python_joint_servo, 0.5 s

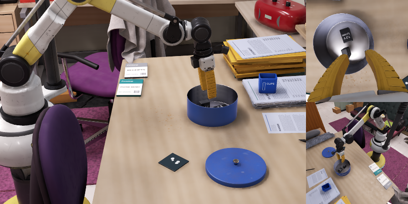R joints -42 43 119 3 82 -14, 539 471 122, 7 13 -99, 82 -57 -1, 45. Torso joints 5. Camera 1458 -886 1007, -58 65 -49, 76 65 -3
arm.servo_j([-0.729, 0.750, 2.075, 0.046, 1.432, -0.240])
arm.gripper.move(0.045)
torso.move(0.005)

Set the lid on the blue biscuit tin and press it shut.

arm.servo_j([-0.565, 0.859, 1.969, 0.032, 1.485, -0.166])
